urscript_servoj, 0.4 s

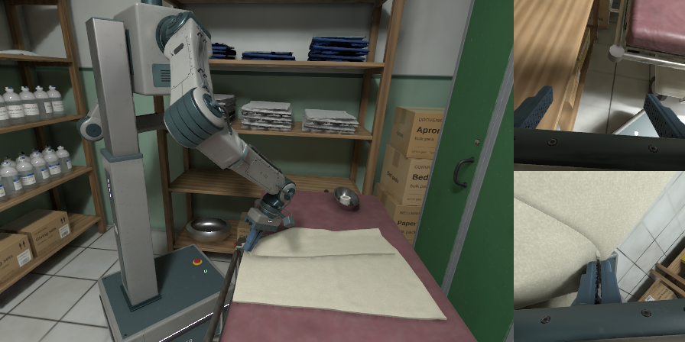R joints -42 53 98 60 -79 90, 103 -515 700, -46 14 -88, -89 -9 45, 4. L joints -38 0 133 32 -60 -46, 312 145 843, 57 -45 -68, -62 -78 0, 110. Torso joints 807. Camera -334 -1102 1199, 59 74 -33, 79 -61 2
servoj([-0.7362, 0.9297, 1.7099, 1.0515, -1.3843, 1.5658]) # right
rq_move(247) # right
servoj([-0.6627, 0.0014, 2.3293, 0.5539, -1.0440, -0.8008]) # left
rq_move(0) # left
set_torso([0.807])

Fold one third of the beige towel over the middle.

servoj([-0.7277, 0.9558, 1.7396, 1.0573, -1.4340, 1.5848]) # right
rq_move(255) # right
servoj([-0.6621, 0.0005, 2.3292, 0.5530, -1.0450, -0.8009]) # left
